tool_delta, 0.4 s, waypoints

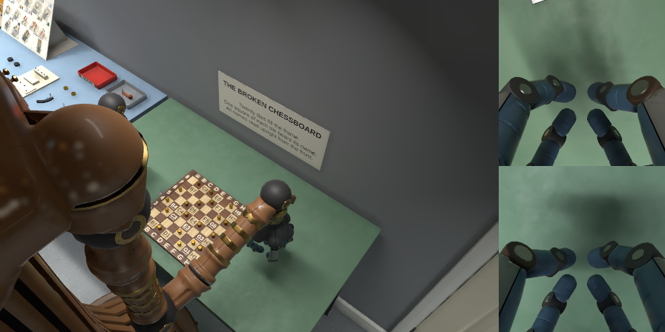R 95 1115 598, 0 100 0, 15 0 -99, 26, tips 0 -23 179, 23 0 179, 0 23 179, -23 0 179. L -399 1115 925, 1 100 -1, -19 -1 -98, 26, tips 0 23 179, 23 0 179, 0 -23 179, -23 0 179. Base. Camera 1202, 2 77 64, 100 -3 0

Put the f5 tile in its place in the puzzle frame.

R500500500500500500499t500501500i500500500m500500500r500500500 L490495500501499497499t500499499i501500500m500500500r500500500 B500500500
